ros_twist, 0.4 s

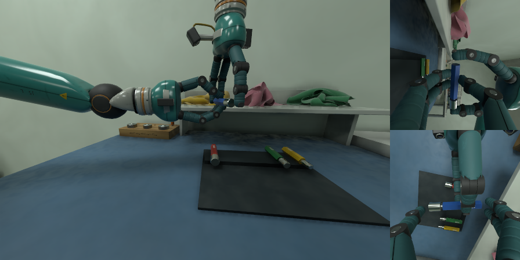R 486 98 1009, 0 0 -100, 84 54 0, 113, tips 0 -66 145, 12 64 146, -12 64 147. L 495 118 1001, 54 -84 0, 0 0 100, 8, tips 0 13 145, 12 -13 146, -12 -13 147. Base. Head 24 14. Camera 188 38 1011, 88 40 -25, 41 -91 0

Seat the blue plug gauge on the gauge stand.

right_twist: {linear: {x: 0.024, y: -0.054, z: 0.018}, angular: {x: 0.00, y: 0.00, z: 0.00}}
right_gripper: {position: 0.112}
right_thumb: {thumb_x: 0.000, thumb_y: 0.000, thumb_z: 0.000}
right_index: {index_x: 0.000, index_y: 0.000, index_z: 0.000}
right_middle: {middle_x: 0.000, middle_y: 0.000, middle_z: 0.000}
left_twist: {linear: {x: 0.000, y: 0.000, z: 0.000}, angular: {x: 0.00, y: 0.00, z: 0.00}}
left_gripper: {position: 0.000}
left_thumb: {thumb_x: 0.000, thumb_y: 0.000, thumb_z: 0.000}
left_index: {index_x: 0.000, index_y: 0.000, index_z: 0.000}
left_middle: {middle_x: 0.000, middle_y: 0.000, middle_z: 0.000}
cmd_vel: {linear: {x: 0.000, y: 0.000}, angular: {z: 0.000}}
head: {pan: 0.00, tilt: 0.00}
